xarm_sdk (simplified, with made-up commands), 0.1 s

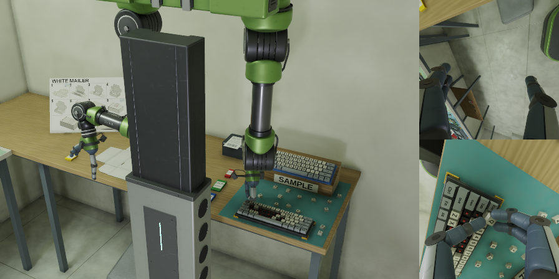R 319 -104 844, 5 4 -100, 85 53 6, 9, tips 0 -14 129, 12 11 131, -12 13 131. L 47 524 976, -4 36 -93, -27 -90 -33, 126, tips 0 75 145, 12 -74 147, -12 -74 147. Base. Camera -1126 -686 1933, 78 42 -47, 47 -88 0
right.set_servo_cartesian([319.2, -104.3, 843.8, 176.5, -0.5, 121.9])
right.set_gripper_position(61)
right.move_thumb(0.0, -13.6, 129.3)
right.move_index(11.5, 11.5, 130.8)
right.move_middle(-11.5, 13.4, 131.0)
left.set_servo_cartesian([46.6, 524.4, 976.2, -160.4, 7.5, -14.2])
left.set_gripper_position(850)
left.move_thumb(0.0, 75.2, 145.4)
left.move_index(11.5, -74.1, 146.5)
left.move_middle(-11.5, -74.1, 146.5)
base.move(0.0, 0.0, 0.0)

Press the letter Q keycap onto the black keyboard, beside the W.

right.set_servo_cartesian([301.8, -118.1, 844.2, 176.3, -0.1, 133.8])
right.set_gripper_position(0)
right.move_thumb(0.0, -11.7, 127.8)
right.move_index(11.5, 8.7, 129.0)
right.move_middle(-11.5, 10.2, 129.1)
left.set_servo_cartesian([46.5, 524.5, 976.2, -160.3, 7.5, -14.2])
base.move(0.1, 0.0, 0.0)
